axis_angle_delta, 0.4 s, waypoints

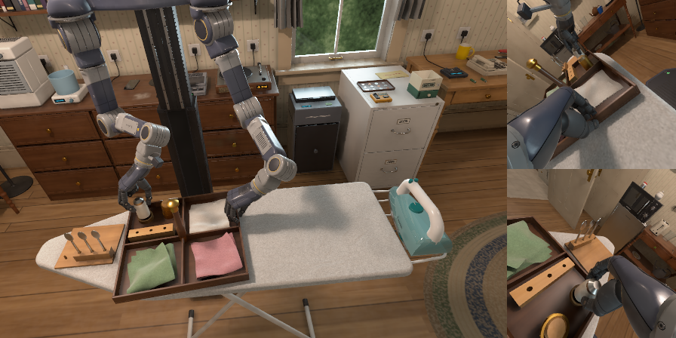R 411 -79 953, 13 6 -99, 41 -91 0, 33, tips 15 23 124, 23 70 125, 7 72 126, -10 43 56, -22 42 51. L 446 233 906, 0 -14 -99, 1 99 -14, 1, tips 15 -40 124, 21 -55 126, 4 -55 125, -13 -54 122, -28 -51 108. Base. Camera 1123 263 1649, -77 3 -64, 8 100 -5

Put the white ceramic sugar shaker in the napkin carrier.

right position: 0.1 0.1 -0.1; rotation: 0.43 0.60 -0.67 0.1; gripper: 1.8; thumb: 0.1 1.1 -0.2; index: -0.1 -0.4 -0.1; middle: 0.0 -0.6 -0.2; ring: 0.0 0.0 0.0; little: 0.0 0.0 0.0
left position: 0.0 0.0 0.0; gripper: 0.0; thumb: 0.2 -2.0 -0.8; index: -0.1 1.6 -0.7; middle: 0.0 0.3 -0.2; ring: 0.0 0.2 -0.1; little: 0.0 0.0 0.0
base: 0.0 0.0 0.0
